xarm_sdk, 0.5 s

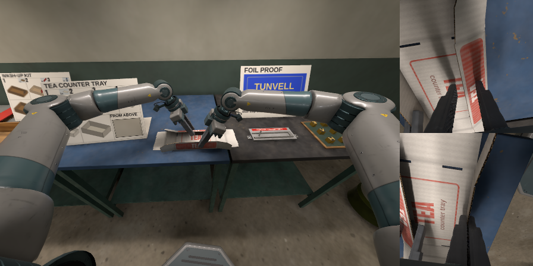R 563 44 38, -7 42 -91, -99 -14 1, 1. L 656 102 33, 8 -42 -91, 99 15 2, 32. Base. Head 6 43. Camera 138 9 511, 73 7 -69, 10 -100 0
right.set_servo_cartesian([562.6, 43.6, 37.7, 179.6, 25.0, -81.8])
right.set_gripper_position(7)
left.set_servo_cartesian([656.4, 101.7, 32.6, 178.9, 25.1, 97.9])
left.set_gripper_position(213)
base.move(0.0, 0.0, 0.0)
head.move(5.5, 43.0)

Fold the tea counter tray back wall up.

right.set_servo_cartesian([564.3, 43.4, 39.0, 180.2, 25.0, -82.1])
right.set_gripper_position(0)
left.set_servo_cartesian([688.7, 122.8, 54.0, 180.1, 24.2, 98.3])
left.set_gripper_position(234)
